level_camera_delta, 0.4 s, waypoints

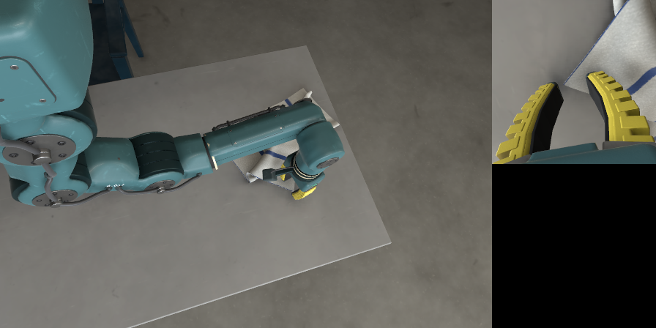R 193 795 254, 0 100 0, -51 0 86, 33. Camera 817, 9 93 36, 100 -10 0

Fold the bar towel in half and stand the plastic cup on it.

R499516501499502501499
